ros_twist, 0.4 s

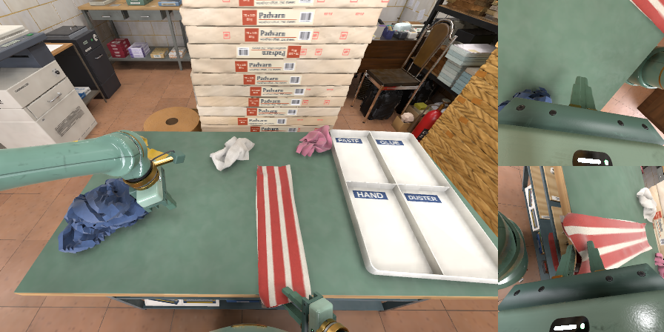R 217 -100 837, 62 50 -61, 71 -1 71, 24. L 409 211 982, 6 -17 -98, -94 -34 0, 0. Base. Head 0 48. Camera 119 0 1458, 67 0 -74, 0 -100 0

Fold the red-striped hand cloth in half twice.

right_twist: {linear: {x: -0.001, y: 0.000, z: 0.004}, angular: {x: 0.00, y: 0.00, z: 0.00}}
right_gripper: {position: 0.016}
left_twist: {linear: {x: 0.000, y: 0.000, z: 0.000}, angular: {x: 0.00, y: 0.00, z: 0.00}}
left_gripper: {position: 0.000}
cmd_vel: {linear: {x: 0.000, y: 0.000}, angular: {z: 0.000}}
head: {pan: 0.00, tilt: 0.00}
